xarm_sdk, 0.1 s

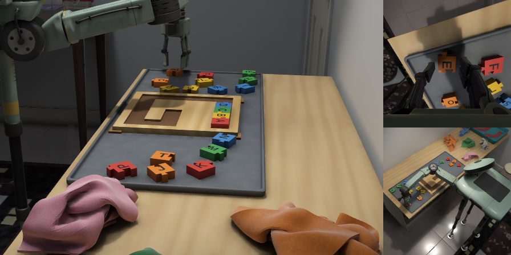R 552 458 52, 0 0 -100, 97 -26 0, 54. Base. Camera 826 -1457 517, -11 93 -34, 99 12 1
arm.set_servo_cartesian([551.8, 458.1, 52.1, 179.9, 0.0, 74.9])
arm.set_gripper_position(386)
base.move(0.0, 0.0, 0.0)

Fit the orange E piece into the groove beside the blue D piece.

arm.set_servo_cartesian([551.8, 458.1, 41.5, 179.9, 0.0, 74.5])
base.move(-0.1, 0.0, 0.0)
